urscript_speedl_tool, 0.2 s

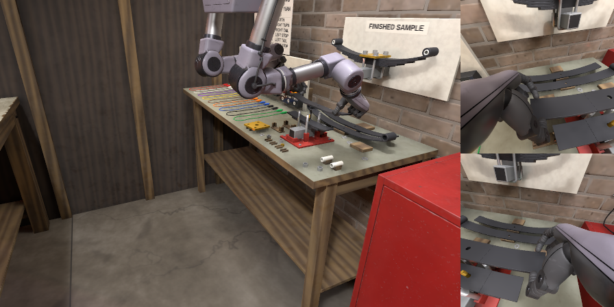R 421 348 1099, -19 87 45, 96 7 29, 25, tips 15 16 110, 23 69 110, 5 45 63, -12 43 56, -28 41 51. L 302 347 1384, 20 88 -43, -85 -6 -52, 26, tips 16 -16 111, 23 -69 110, 5 -45 62, -12 -43 55, -28 -40 51. Base. Camera 1353, 0 41 91, 100 1 0

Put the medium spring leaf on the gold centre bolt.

speedl(in_tool([0.000, 0.000, 0.000, 0.00, 0.00, 0.00]), a=5) # right
rq_move(227) # right
set_thumb([0.000, 0.000, 0.000]) # right
set_index([0.000, 0.000, 0.000]) # right
set_middle([0.000, 0.000, 0.000]) # right
set_ring([0.000, 0.000, 0.000]) # right
set_little([0.000, 0.000, 0.000]) # right
speedl(in_tool([0.000, 0.000, 0.000, 0.00, 0.00, 0.00]), a=5) # left
rq_move(226) # left
set_thumb([0.000, 0.000, 0.000]) # left
set_index([0.000, 0.000, 0.000]) # left
set_middle([0.000, 0.000, 0.000]) # left
set_ring([0.000, 0.000, 0.000]) # left
set_little([0.000, 0.000, 0.000]) # left
set_base([-0.172, 0.000, 0.00])
